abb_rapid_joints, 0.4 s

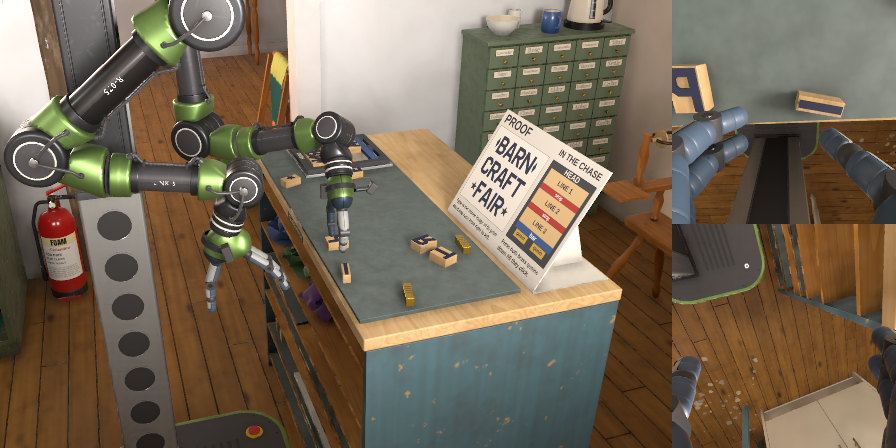R joints 10 -58 142 -1 -107 -3, 107 -226 96, 27 -3 -96, 96 -11 27, 126, tips 0 -75 146, 12 74 147, -12 74 147. L joints -38 -5 110 33 -84 124, 345 -61 91, 0 1 -100, -12 -99 -1, 54, tips 0 36 145, 12 -36 147, -12 -35 147. Torso joints 755. Base. Camera -68 -1429 876, 25 85 -47, 96 -29 -1
T_ROB_R: MoveAbsJ [9.8,-58.4,141.5,-1.3,-107.4,-3.2], vmax, fine, tool0;
T_ROB_R: g_MoveTo 126.1;
T_ROB_R: Set_thumb [0.0,-74.9,145.6];
T_ROB_R: Set_index [11.5,73.7,146.7];
T_ROB_R: Set_middle [-11.5,73.7,146.7];
T_ROB_L: MoveAbsJ [-38.0,-4.5,110.0,33.1,-83.9,124.0], vmax, fine, tool0;
T_ROB_L: g_MoveTo 54.5;
T_ROB_L: Set_thumb [0.0,36.1,145.1];
T_ROB_L: Set_index [11.5,-35.8,147.1];
T_ROB_L: Set_middle [-11.5,-35.2,146.7];
Set_torso [755.1];
Set_base [0.0,0.0,0.0];

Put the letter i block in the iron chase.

T_ROB_R: MoveAbsJ [9.7,-58.4,141.5,-1.3,-107.4,-3.1], vmax, fine, tool0;
T_ROB_R: Set_index [11.5,73.6,146.8];
T_ROB_R: Set_middle [-11.5,73.6,146.8];
T_ROB_L: MoveAbsJ [-43.0,-2.3,105.0,33.6,-81.5,122.0], vmax, fine, tool0;
T_ROB_L: g_MoveTo 54.8;
T_ROB_L: Set_thumb [0.0,36.4,145.2];
T_ROB_L: Set_index [11.5,-35.4,147.3];
T_ROB_L: Set_middle [-11.5,-35.5,146.7];
